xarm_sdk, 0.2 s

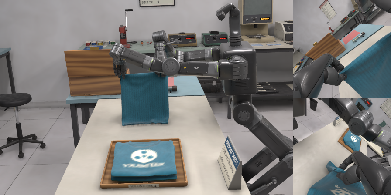R 416 -12 269, 1 -11 -99, -11 99 -11, 3, tips 16 32 125, 21 50 126, 8 50 126, -13 49 122, -28 49 109. L 646 14 268, 2 -19 -98, -10 98 -19, 3, tips 16 -37 125, 20 -55 127, 4 -54 126, -13 -47 122, -28 -49 109. Base. Camera 258 2055 783, 12 -95 -30, -99 -11 -4
right.set_servo_cartesian([416.0, -12.0, 268.7, -173.8, -0.1, -173.6])
right.set_gripper_position(28)
right.move_thumb(15.7, 32.2, 124.9)
right.move_index(21.3, 50.4, 125.7)
right.move_middle(8.5, 50.4, 126.5)
right.move_ring(-13.1, 49.0, 122.0)
right.move_little(-27.9, 49.2, 109.4)
left.set_servo_cartesian([646.1, 13.7, 267.7, -168.8, 0.3, -173.9])
left.set_gripper_position(26)
left.move_thumb(15.5, -37.0, 124.6)
left.move_index(20.2, -55.4, 126.6)
left.move_middle(3.5, -54.3, 125.8)
left.move_ring(-12.6, -47.2, 121.7)
left.move_little(-27.6, -48.7, 109.3)
base.move(0.0, 0.0, 0.0)

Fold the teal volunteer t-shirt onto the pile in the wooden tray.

right.set_servo_cartesian([413.2, -11.6, 291.9, -172.4, 0.0, -174.2])
right.set_gripper_position(0)
right.move_thumb(19.6, 71.2, 106.6)
right.move_index(19.1, 29.8, 115.5)
right.move_middle(4.7, 37.3, 119.4)
right.move_ring(-12.7, 47.4, 121.2)
right.move_little(-27.8, 49.1, 109.4)
left.set_servo_cartesian([643.3, 13.6, 290.5, -166.1, 0.1, -173.4])
left.set_gripper_position(0)
left.move_thumb(19.5, -73.0, 106.6)
left.move_index(19.4, -32.6, 116.2)
left.move_middle(4.6, -43.0, 119.9)
left.move_ring(-12.6, -47.8, 121.7)
left.move_little(-27.5, -48.7, 109.4)
